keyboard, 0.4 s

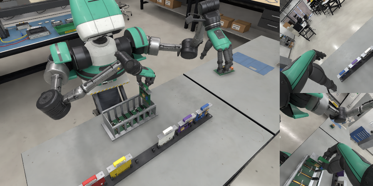R 12 565 672, 1 100 2, 82 -1 57, 9, tips 16 34 124, 24 58 126, 6 58 125, -10 43 56, -22 42 51. L 293 408 620, 0 100 0, -43 0 90, 96, tips 15 12 123, 21 -106 124, 4 -106 125, -13 -107 122, -28 -104 102. Camera 773, -2 68 74, 100 2 0

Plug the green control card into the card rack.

R> a1 f10 x9
